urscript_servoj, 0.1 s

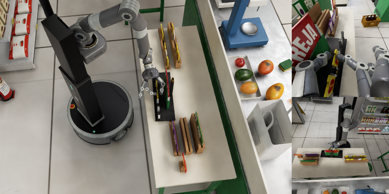R joints 56 47 4 127 83 -63 107, 205 -509 107, -34 -73 -60, -86 50 -12, 16, tips 0 -41 176, 30 103 172, 0 -2 169, -30 103 172. Torso joints 856. Base. Camera -464 -1206 1798, 31 37 -87, 75 -66 -1
servoj([0.9829, 0.8147, 0.0757, 2.2232, 1.4564, -1.0941, 1.8658])
rq_move(228)
set_thumb([0.000, -0.041, 0.176])
set_index([0.030, 0.103, 0.172])
set_middle([0.000, -0.002, 0.169])
set_ring([-0.030, 0.103, 0.172])
set_torso([0.856])
set_base([0.000, 0.000, 0.0000])

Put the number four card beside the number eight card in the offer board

servoj([0.9708, 0.7539, 0.0777, 2.2537, 1.4904, -1.0801, 1.8261])
rq_move(229)
set_middle([0.000, -0.001, 0.169])
set_base([0.000, 0.000, -0.0004])
